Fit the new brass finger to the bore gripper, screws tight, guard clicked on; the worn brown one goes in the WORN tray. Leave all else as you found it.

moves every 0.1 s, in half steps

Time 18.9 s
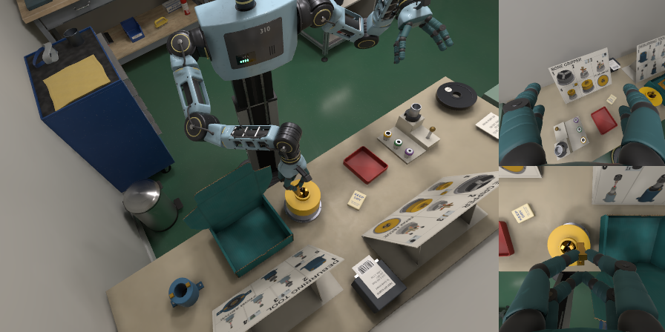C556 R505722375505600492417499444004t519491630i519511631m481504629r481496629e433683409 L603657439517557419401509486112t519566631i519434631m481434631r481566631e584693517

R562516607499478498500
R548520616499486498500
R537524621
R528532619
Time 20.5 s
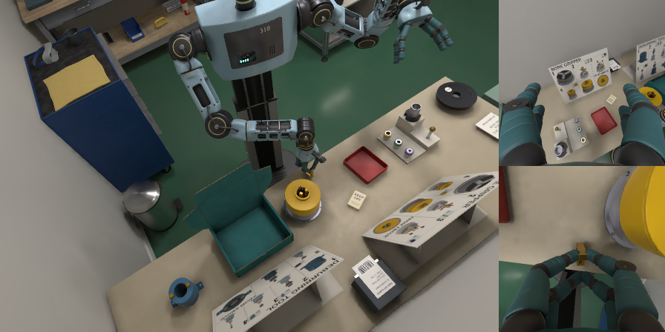C556 R520766414506600493424500435004t519491630i519511631m481504629r481496629e441701427 L603657438517557419401509486112t519566631i519434631m481434631r481566631e585693517

hold
hold
R498498501
hold
Rt500526485i500457464m500464468r500536468 Lt500494500i500506500m500506500r500494500
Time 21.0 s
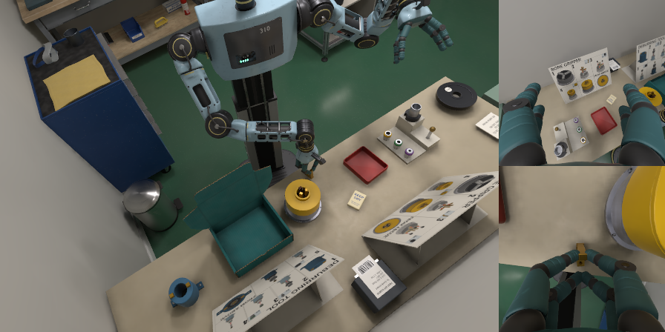C556 R520768414506600492424500435004t519491630i519511631m481504629r481496629e441702427 L602657438517557419401509486112t519566631i519434631m481434631r481566631e585693517

Rt500509496i500482491m500485492r500515492 Lt500488500i500512500m500512500r500488500
Rt500499500i500501500m500501500r500499500 Lt500488500i500512500m500512500r500488500
Rt500497500i500503500m500503500r500497500 Lt500489500i500511500m500511500r500489500
Rt500496500i500505500m500505500r500495500 Lt500489500i500511500m500511500r500489500
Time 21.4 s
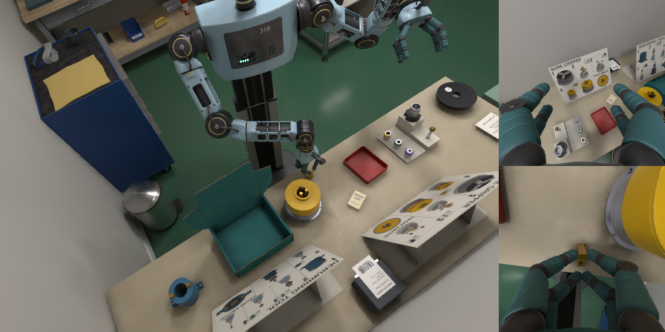C556 R520768414506600492424500435011t519487630i519514631m481508630r481493630e441702427 L602657438517557419401509486087t519551631i519448631m481448631r481552631e585693517

Rt500490500i500509499m500512500r500488500 Lt500489500i500511500m500511500r500489500
Ri500507500 Lt500489500i500511500m500511500r500489500
Ri500504500m500509501r500491501 Lt500496500i500506500m500506500r500494500
Rt500499501r500495501 Lt500482497i500528496m500528496r500472496
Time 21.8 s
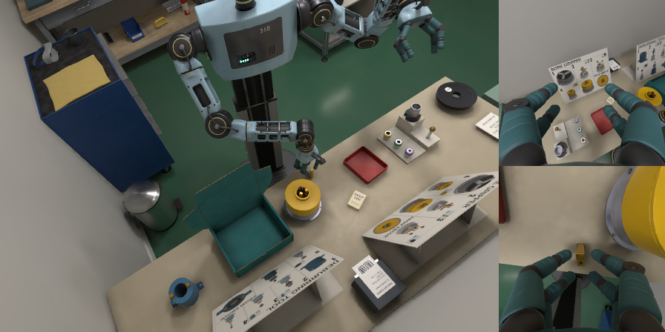C556 R520768414506600492424500435026t519478631i519521631m481518631r481482631e441702427 L602657438517557419401509486064t519540631i519459631m481459631r481541631e585693517

Lt500497500i500504500m500504500r500496500
Rm500502500 Lt500482497i500527494m500527494r500473494
Rt500501500 Lt500507501i500491501m500491501r500509501
Rm500501500
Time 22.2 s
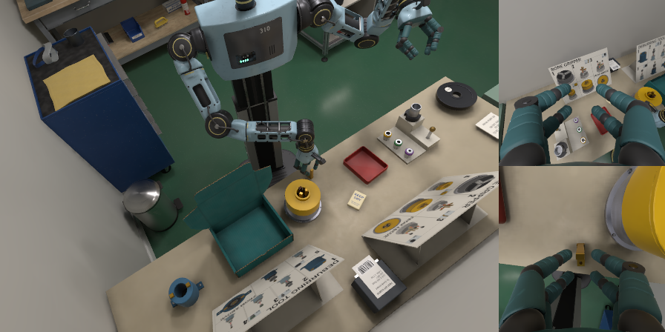C556 R520768414506600492424500435025t519479631i519521631m481520631r481480631e441702427 L602657438517557419401509486041t519531631i519473630m481473630r481527630e585693517

hold
hold
hold
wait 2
R496494501 L496502499
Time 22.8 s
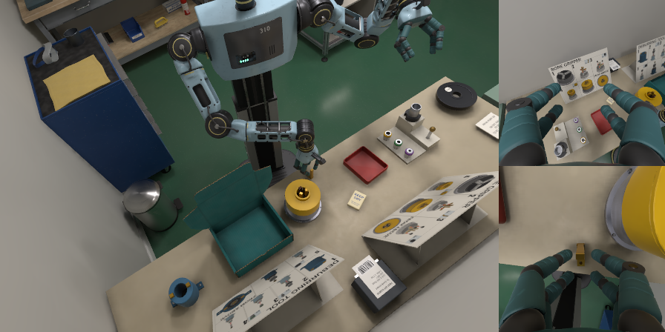C556 R520768414506600492424500435025t519479631i519521631m481521631r481480631e441702427 L602657438517557419401509486059t519538631i519463632m481463632r481537632e585693517

R497466503 L489526489504500501500
R495432503 L483554474507500504500
R495398505 L477582461512500507500
R495378503e498474469 L472598452515500508500
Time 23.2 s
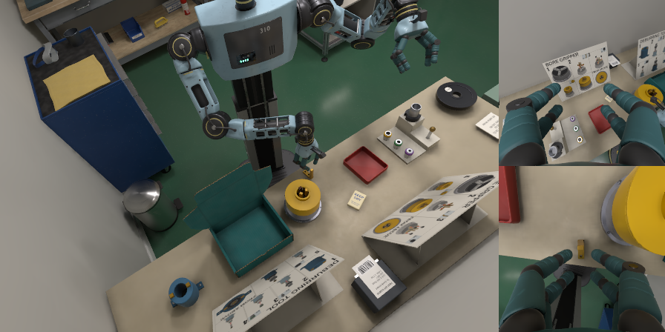C556 R520756415507599492424500435025t519479631i519521631m481521631r481480631e439701425 L600667433515561422401507486059t519538631i519463632m481463632r481538632e582695519

R497366503 L469608448517500508500
R496362501 L467612447517500508500
R493360498498500501500 L460610444519500507500
R488362493495500497500 L454606444519502507500
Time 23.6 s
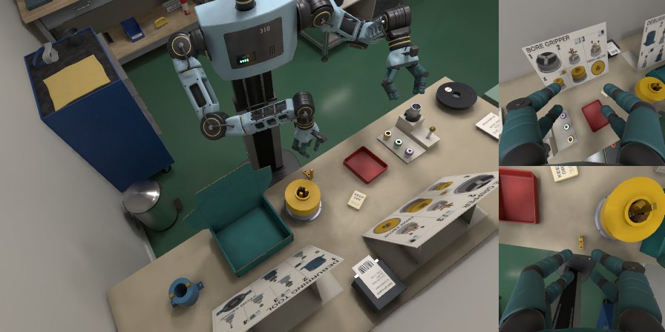C556 R519732414507599491424500435025t519479631i519521631m481521631r481480631e440696420 L594687424512570429401504487059t519538631i519462632m481463632r481538631e580697521

R481364482492498494500e501460466 L441598441521504507500e519490478
R472366472489496489500e486448454 L432590440522506506500e527486462
R464370460484496486500e464428437 L419580439526508503500e536480441
R458374451481496482500e446408430 L411572439528510503500e533482425
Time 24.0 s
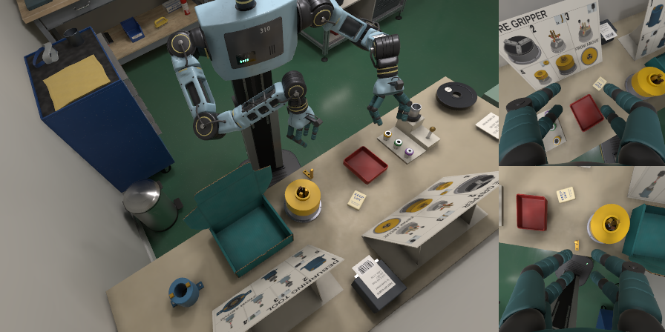C556 R515710409515597484425500433025t519479631i519521631m481521631r481480631e437688413 L583703413508579440400503491059t519538631i519462632m481462632r481538631e584695515

R451380449478494481500e435408437 L403560439527512501500e524492404
R444382447478494479500e426414448 L397550441527514501500e505506387
R436386447478496479500e417426462 L389540443529516500500e484518374
R428392447478498479500e410440475 L383532444529516500500
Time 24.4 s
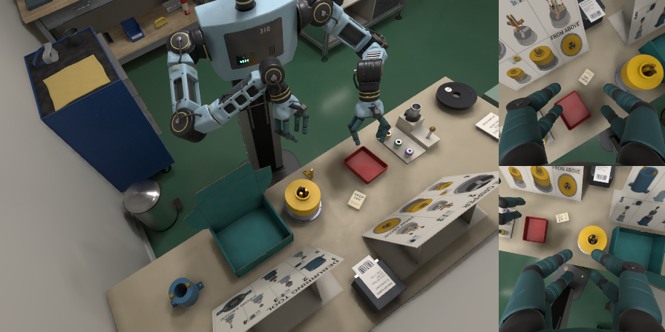C556 R506689399527592471427500431025t519479631i519521631m481521631r481480631e425673403 L565712403503589454400503499059t519538631i519462632m481462632r481538632e586695497

R416402448478500481500 L380526446529518498500e470500367
R405410447478502481500 L380524446529518498500e473482370
R393422448479504483500 L382524445529518498500e470468375
R385432450481506484500 L384526446529516498500e454468378
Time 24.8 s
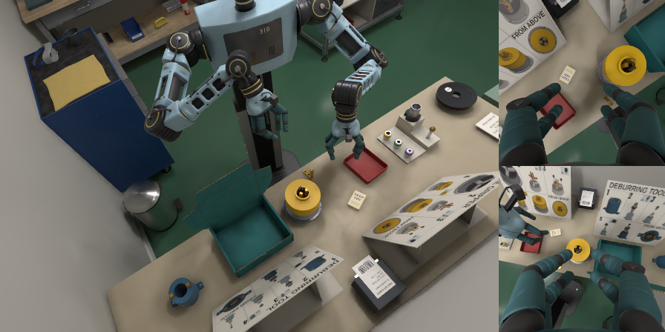C556 R490674390537583459427500432025t519479631i519521631m481521631r481480631e407667402 L544718394501596471401504510059t519538631i519462632m481462632r481538631e580694475

R380444454481508484500 L384526446529516498500e443464383
R376450455482508486500 L384526446529516498500e429466389
R374454455482508486500 L384526446527516501500e410470396
R374454455482510486500e373490582 L388528447527516501500e396474408
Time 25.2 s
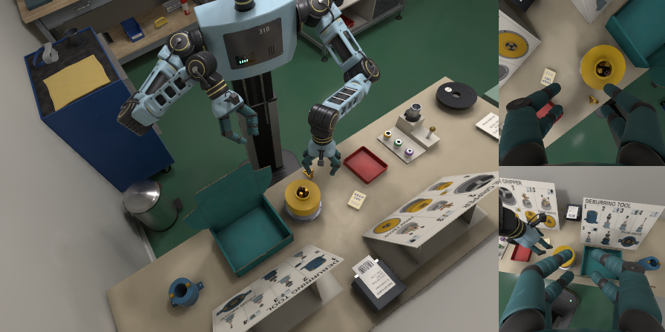C556 R469666382542575449424499435025t519479631i519521631m481521631r481480631e384665411 L524723384500599488402503520059t519538631i519462632m481462632r481538632e568688455

R375456457484510486500e377484597 L401542454523514500500
R379458458484510486500e383464612 L420558464518512499500
R393462463484508488500 L448568477511508501500
R416466471487506491500 L473566491
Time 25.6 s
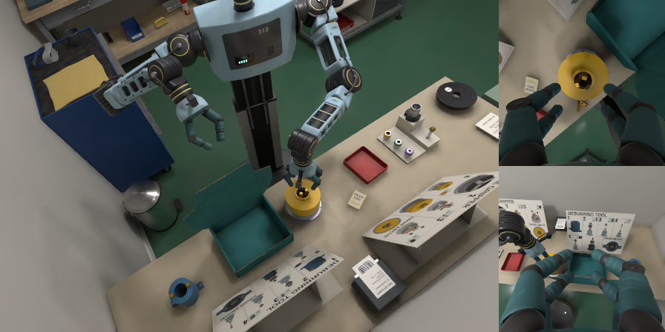C556 R448659374546566440420500440025t519480631i519521631m481521631r481480631e363659430 L511733378501600500404501526059t519538631i519462632m481462632r481538632e551685444

R451476486490504494500 L491546498
hold
R498496501 L504508501498500501500
hold
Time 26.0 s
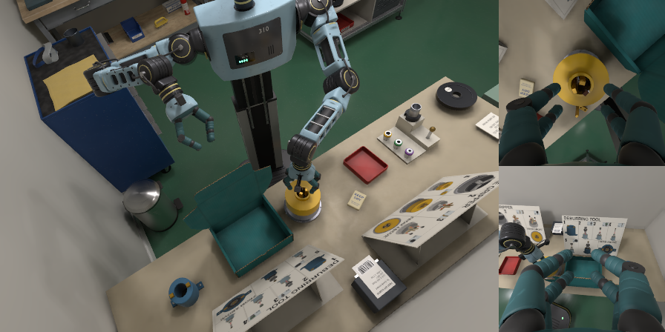C556 R444656373546563438420500441025t519480631i519521631m481521631r481480631e356650441 L511737378500600500404500527059t519538631i519462632m481462632r481538631e549686444

hold
hold
hold
hold
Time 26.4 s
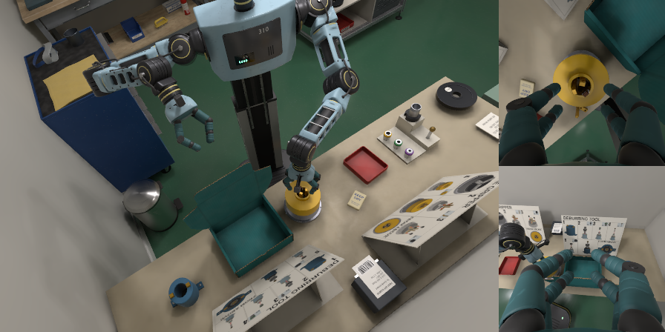C556 R443657372546563438419500441025t519480631i519521631m481521631r481480631e356649441 L510737378500600500404501527059t519538631i519462632m481462632r481538632e549687444

hold
hold
hold
hold
hold
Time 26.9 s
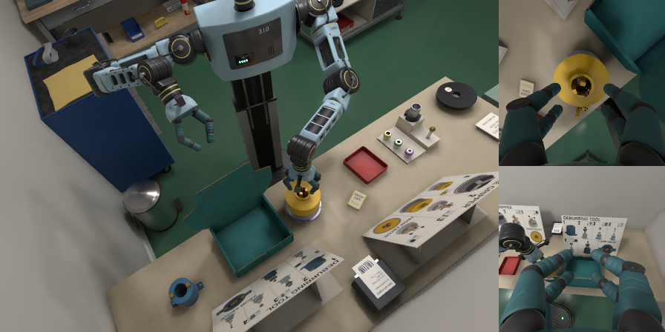C556 R444657372546563438420500441025t519480631i519521631m481521631r481480631e356649441 L510737378500600500404500527059t519538631i519462632m481462632r481538632e549687444

R502498506 L502496506
hold
hold
R502500506
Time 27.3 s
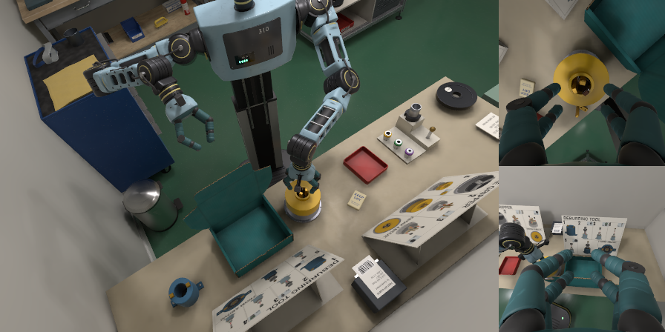C556 R444656372546563438420500441025t519480631i519521631m481521631r481480631e356650441 L510737378500600500404500527059t519538631i519462632m481462632r481538632e550687445

hold
hold
hold
R502496501
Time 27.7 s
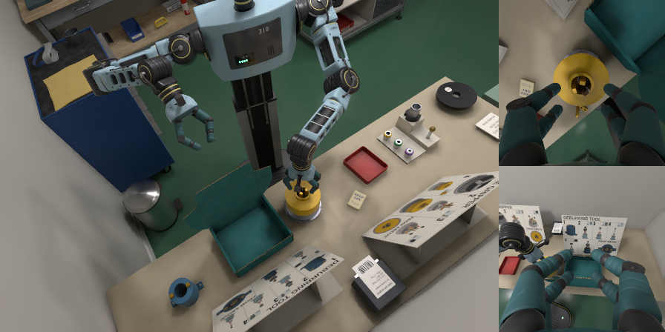C556 R444657373546563438419500441025t519480631i519521631m481521631r481480631e356649442 L510737378500600500404500527059t519538631i519462632m481462632r481538632e549687445

R501490496493498504500
R498478486478494510500
R495462472459490517500
R494442462440484524500
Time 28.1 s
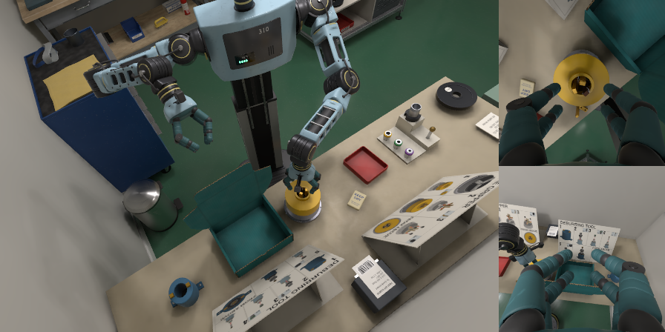C556 R443652369545557431422486439025t519480631i519521631m481521631r481480631e356650441 L510737378500600500404500527059t519538631i519462632m481462632r481538632e549687444

R492418456423480535500
R492396455404476551500
R493376460387476566500
R498366471376478579500
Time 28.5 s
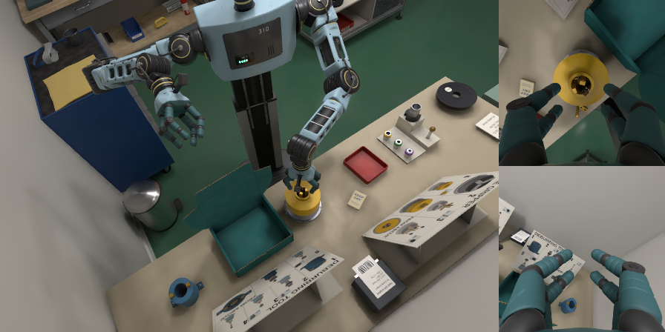C556 R441634360543525413444432453025t519480631i519521631m481521631r481480631e356648442 L510737378500600500404500527059t519538631i519462632m481462632r481538631e549687445

R507372486373482590500
R516386500373488597500
R526404514371492605500
R538424527369496612500
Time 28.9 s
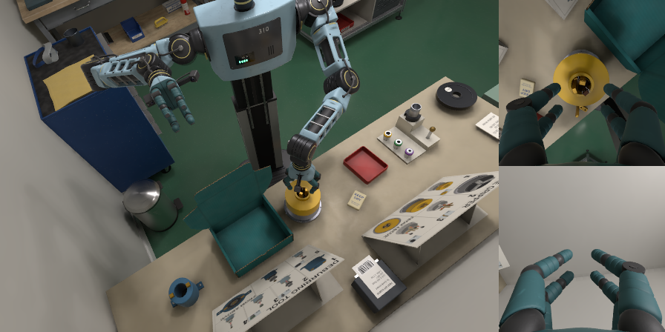C556 R444614359547485413500402517025t519480631i519521631m481521631r481480631e355646444 L510737378500600500404500527059t519538631i519462632m481462632r481538632e549687445

R553446542366500619500
R565472555364504624500
R573502563361506631500
R576534566360508635500
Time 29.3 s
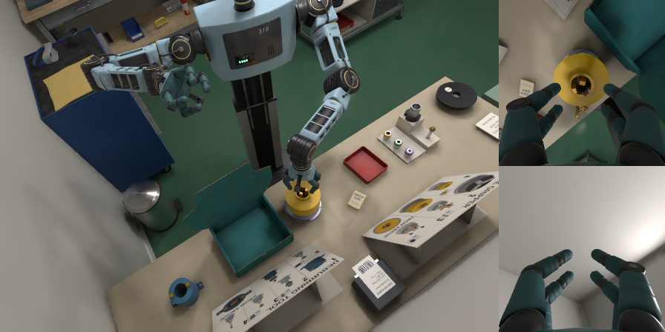C556 R455609368566465434557467575025t519480631i519521631m481521631r481480631e355646444 L510737378500600500404500527059t519538631i519462632m481462632r481538632e549687444

R585564576350504642500
R589588590337494654500
R576610591330484660500
R546624570332480659500
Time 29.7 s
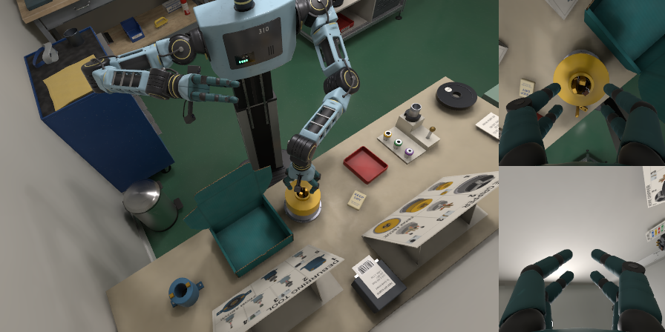C556 R469625383592490461529582549025t519480631i519521631m481521631r481480631e355647444 L510737378500600500404500527059t519538631i519462632m481462632r481538631e549687445

R509630539342476652500
R472626505355478645500
R444612478373480636500e508522483
R425590460391482625500e508524483
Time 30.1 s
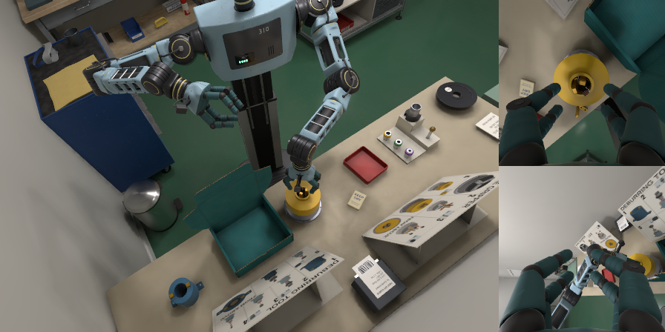C556 R465647383584538461449580468025t519480631i519521631m481521631r481480631e356649442 L510737378500600500404500527059t519538631i519462632m481462632r481538632e549687444

R415568453410486613500e507528481 Le498502499
R413548453430490600500e507524486
R417530460446496583500e509520489
R430518469460498567500e504516491
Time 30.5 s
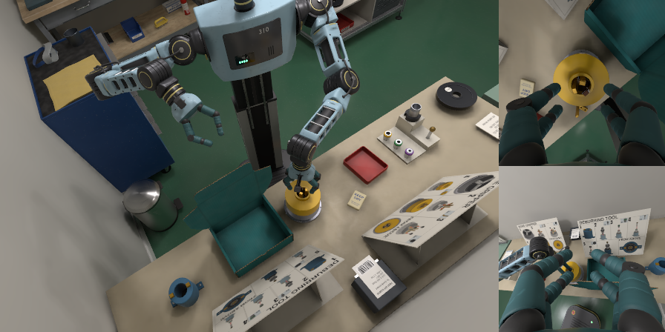C556 R450656374557560444421521442025t519480631i519521631m481521631r481480631e357652440 L510737378500600500404500527059t519538631i519462632m481462632r481538632e549687445

R445510480472500549500e503514495
R466504490484500531500e502510493
R483502498e505506495
hold
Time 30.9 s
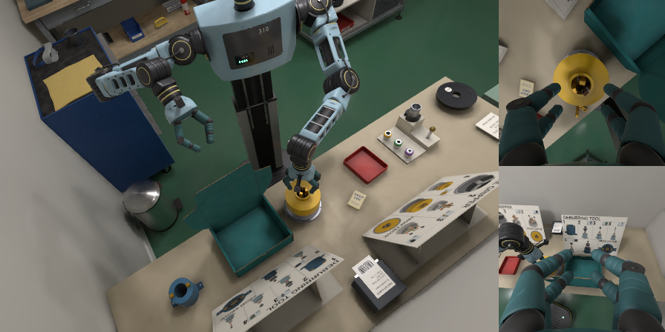C556 R443657372546564438420500440025t519480631i519521631m481521631r481480631e357653439 L510737378500600500404500527059t519538631i519462632m481462632r481538632e549687445

hold
hold
L503522505
L503546505501500502500t500492499i500512498m500512498r500488498
L506566507t500497500i500502500m500502500r500498500
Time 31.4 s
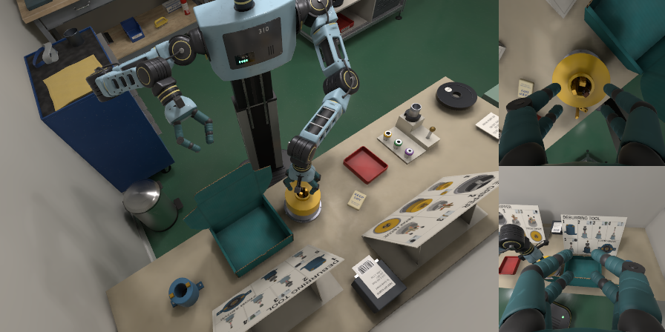C556 R443657372546564438419500441025t519480631i519521631m481521631r481480631e357653440 L511740378500600500404500527056t519536631i519464631m481464631r481536631e549688445

L505570505t500488498i500518497m500518497r500482497
L503564505t500502500i500497500m500497500r500503500
L503552503
L501532504
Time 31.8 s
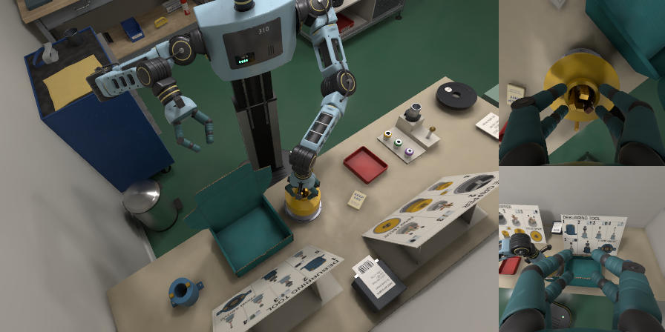C556 R443657372546564438419501441025t519480631i519521631m481521631r481480631e357653440 L511752379500600500404500527047t519533631i519469631m481469631r481531631e547690446

hold
hold
hold
Lt500494500i500506500m500506500r500494500
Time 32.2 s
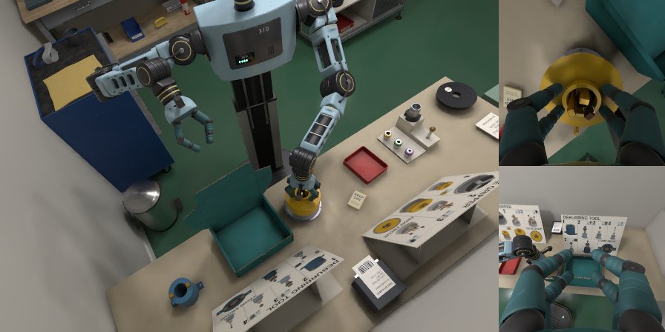C556 R443657372546564438419501441025t519480631i519521631m481521631r481480631e357653440 L511754379500600500404500527053t519535631i519466631m481466631r481534631e547691447

Lt500488500i500511500m500511500r500489500
Lt500496500i500506500m500506500r500494500
Lt500485496i500524493m500525493r500475493
Lt500472488i500543478m500545477r500456477
Lt500463480i500553463m500554462r500445462
Lt500465482
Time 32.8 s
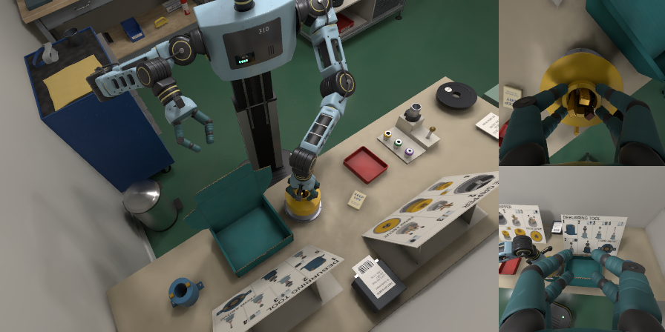C556 R443657372546564438420501441025t519480631i519521631m481521631r481480631e357653440 L511754379500600500404500527035t519525629i519474630m481473631r481527631e547691447

hold
Lt499466483r500447463
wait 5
L501496502
hold
hold
L502488501
L502478501
L502466501
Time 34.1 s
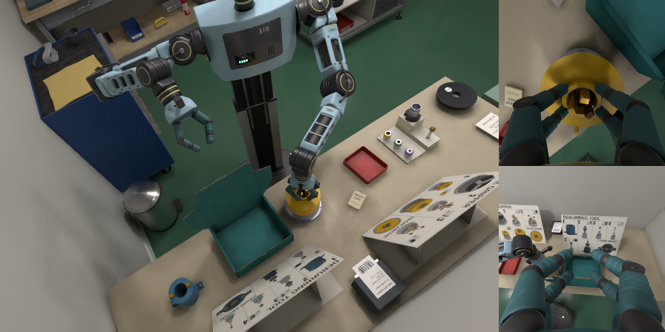C556 R443657372546564438420501441025t519480631i519521631m481521631r481480631e357653440 L511752379500600500404500527035t520525629i519474630m481473631r481527631e547690446

L501460504t499468485i501549467m501551466r501449466
L501436504t499474489i501544475m501545474r501455474
R503502505501502502500 L503412503t499473489m501545474r501454474e512482491
R526514512509514502500 L505394505t499470486i501548469m501549468r501450468
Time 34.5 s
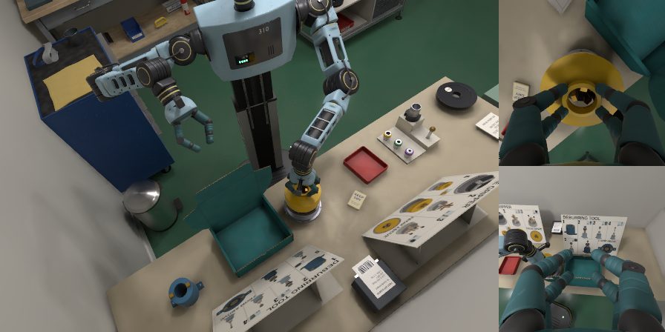C556 R443657372546564438419501441025t519480631i519521631m481521631r481480631e357654439 L511743379500600499404500527035t520525629i519474630m481473631r481528631e550688446

R555526520518526504500 L508392508t499466483i501551463m501553462r501447462
R590538527529538507500 L533412522502496499500i501551463r501447462
R617544533536546509500 L565440542502492499500i501551463r501447462e570484521
R631548539538552510500e673498366 L593470562502486499500i501551464m501552463e597492544
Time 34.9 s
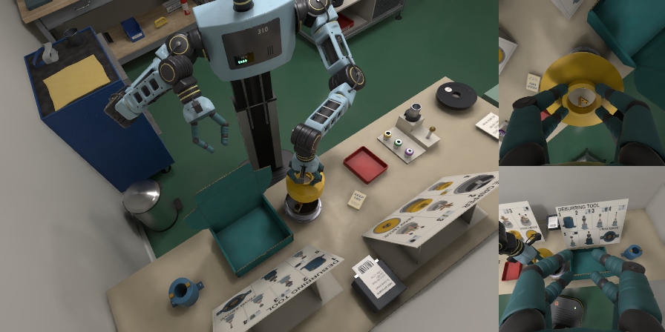C556 R454664375533574442410507458025t519480631i519521631m481521631r481480631e375666418 L515727381500600499403500525035t520525629i519474630m481473631r481527631e556685446

R634550545539556512500e666460395 L609490574502484499500e607490560
R628552546539556512500e653440423 L606514579502482501500e598500571
R622554544540556510500e649438447 L599538575502480501500
R614562540539554508500e632444466 L584568564502476499500
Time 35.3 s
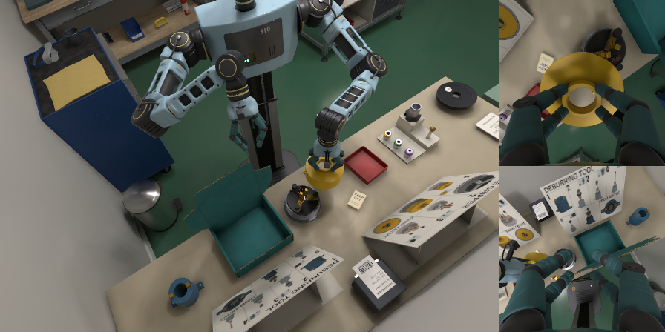C556 R477673381510588454401506491025t519480631i519521631m481521631r481480631e403658402 L534728393499600499401499515035t520525629i519474630m481473631r481527631e574685458

R607572535539552506500e621448482 L570590552502474499500
R595588530538550502500e602462493 L554604539502474499500
R584600529537546498500e581478499 L541608530502478499500
R569612525533540493500e557500503 L527604522502484499500
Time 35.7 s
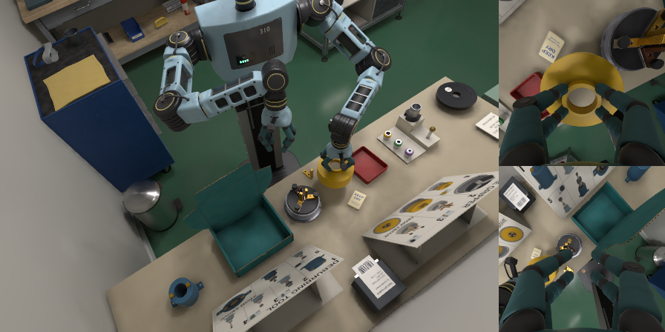C556 R495688387495597474403501523025t519480631i519521631m481521631r481480631e422651399 L545745400499600500400499500035t520525629i519474630m481473631r481527631e580689469

R552622523530534490500e538526504 L512600515
R538628519526530489500e524556506 L505588509
R529632517524528487500e519568507 L499576504
R523632515520524488500 L497558503t498467484i501551463m501552462r501447462
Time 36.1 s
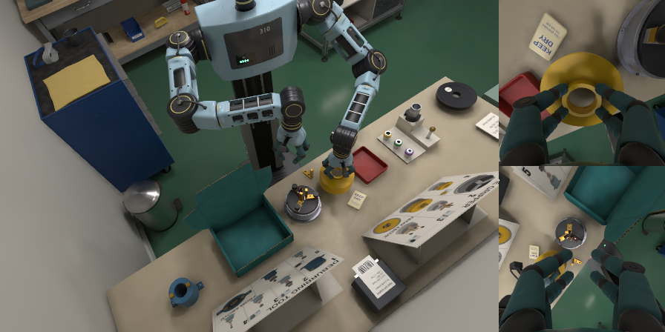C556 R503710390495600491409499542025t519480631i519521631m481521631r481480631e429657400 L547762402499600501400499496035t520525629i519474630m481473631r481527631e578694471

R518632514516518490500 L496540501
R511630509511512493500 L497520503i501551463m501552462r501447462
R506628507507506494500 Li501551463m501553462r501447462
R502620506 Li501551463m501553462r501447462
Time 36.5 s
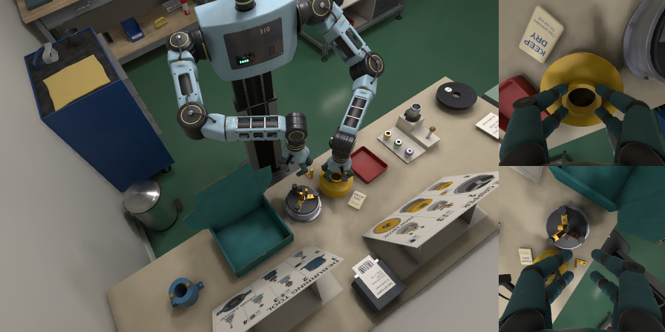C556 R506732392498600499413498550025t519480631i519521631m481521631r481480631e432668403 L547767402499600501400499496035t519525629i519474630m481473631r481527631e576695471

R497612505 Li501551464m501553462r501447462
R497596503 L498498501i501551464m501553462r501447462
R497582503 Li501551463m501553462r501447462
R497554503 Li501551463m501553462r501447462
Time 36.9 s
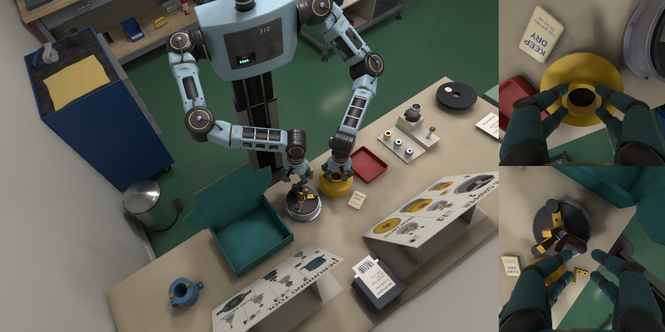C556 R506750392498600500414498550023t518481631i519521631m481521631r481480631e434676406 L547767402499600500400499496035t519525629i519474630m481473631r481527631e576695471

R498528501 Li501551463m501553462r501447462
Rt500495501 Li501551463m501553462r501447462
Rt500494501 Li501551464m501553462r501447462
Rt500493502 Li501551463m501553462r501447462
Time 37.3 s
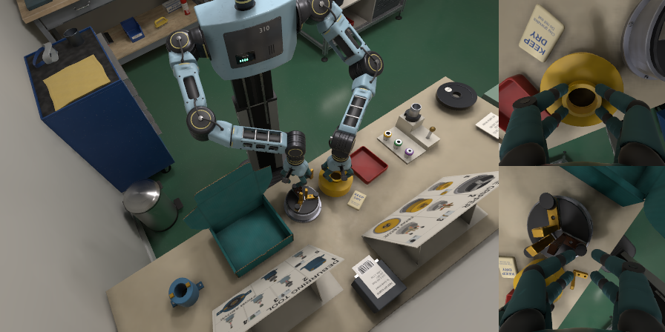C556 R506753393499600499413500550021t518484630i519521631m481521631r481480631e434677406 L547767403499600500400499496035t519525629i519474630m481473631r481527631e576695471

Rt501492502 Li501551463m501553462r501447462
Rt501492502 Li501551463m501553462r501447462
Li501551463m501553462r501447462
Li501551463m501553462r501447462
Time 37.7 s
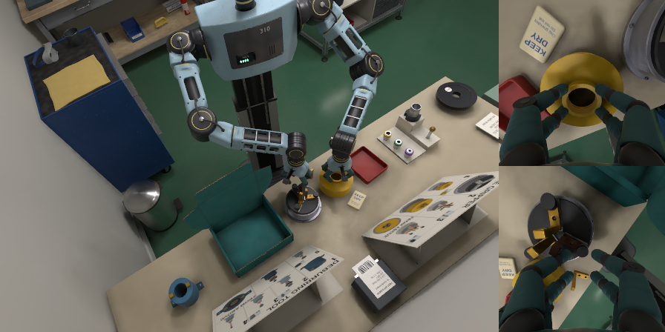C556 R506753393499600499413500550028t518477632i519521631m481521631r481480631e434677406 L547767402499600500400499496035t519525629i519474630m481473631r481527631e576695471

Li501551463m501553462r501447462
Rt501500500 Li501551463m501553462r501447462
Rt501501500 Li501551464m501553462r501447462
Rt501502499 Li501551464m501553462r501447462
Li501551464m501553462r501447462
Rt501503499 Li501551464m501553462r501447462
L496500501t499467485i501551464m501553462r501447462
Rt500503500 L494500500i501551464m501553462r501447462
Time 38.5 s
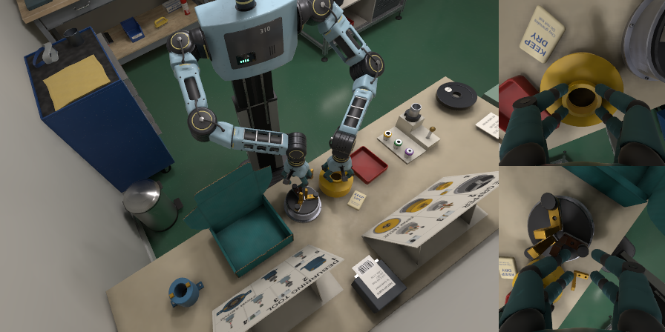C556 R507753392499600500413499550027t519477631i519521631m481521631r481480631e434677406 L547767402499600500400499496035t519526629i519474630m481473631r481527631e576695471

Rt500503500 L492500500i501551464m501553462r501447462
Rt500503500 Li501551464m501553462r501447462
Rt500504499 Li501551464m501553462r501447462
R494500500 Li501551464m501553462r501447462
Li501551464m501553462r501447462
R494502500t501504499 L496500501t499474490i501542476m501544475r501456475
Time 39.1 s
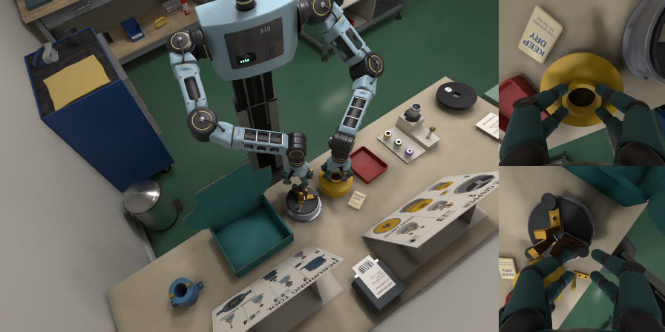C556 R507753392499600499413499550026t518479631i519521631m481521631r481480631e434677406 L546767402500600500400500496035t519526629i519474630m481473631r481527631e576695470

R494514502501506498500 Lt500491498i501516495m501517495r501483495
R495526505501508496500 Lt500501500i500499500m500499500r500501500
R495534505501508496500 Lt500503500i500497500m500497500r500503500
R495534503 L498496501t500505500i500496500m500496500r500505500
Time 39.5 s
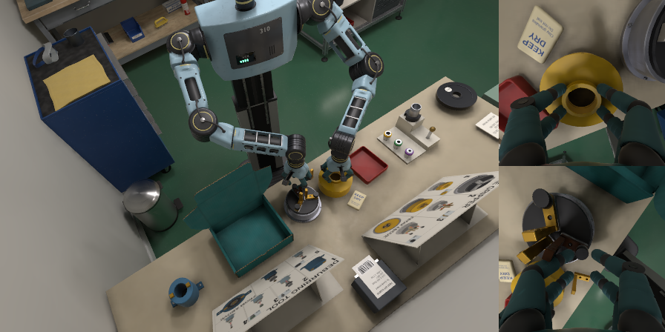C556 R506758393500600499415500552023t519482630i519521631m481521631r481480631e434679407 L546767402499600500400499496042t519528630i519471630m481469631r481530631e576695470

R496524501501504498500 L498468501t500508500i500493500m500493500r500507500
Rt500499500 L501438502496498499500t500508501i500492500m500493500r500507500
Rt500499501 L505422511487492497500t500504501i500495500m500496500r500503500
Rt500498501 L512424520478484494500i500498501
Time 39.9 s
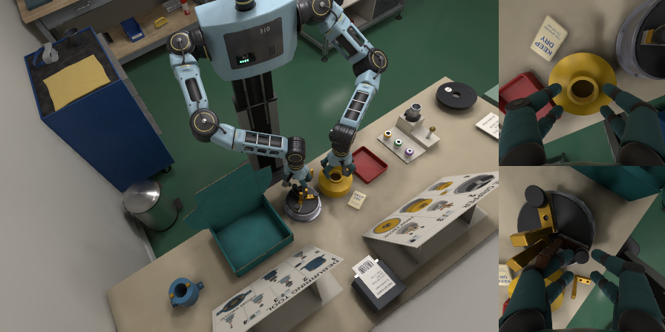C556 R507760393500600499415501553023t519482631i519521631m481521631r481480631e435680408 L547758403500600496400500494056t519536631i519464630m481463631r481536631e579693472

Rt500498501 L517438526471478491500m500501500
L519450530467474492500
Rt500498500 L520458530464474491500
L520460530462474491500
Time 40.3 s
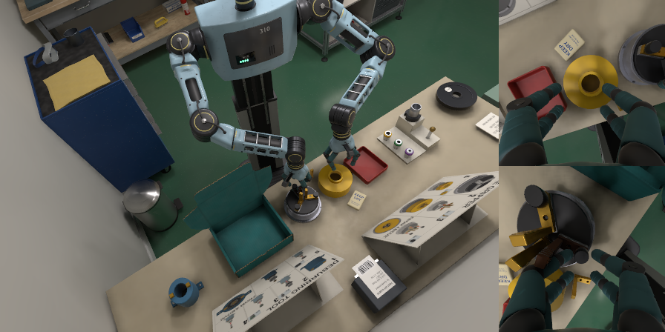C556 R507760393500600500415501553024t519480631i519521631m481521631r481480631e435680408 L551749407507597476402502479056t519536631i519464631m481464631r481536631e587690483

L520462530462474491500
Rt500498500 L519464530462474491500
L516468527467476492500
L512474522473480493500
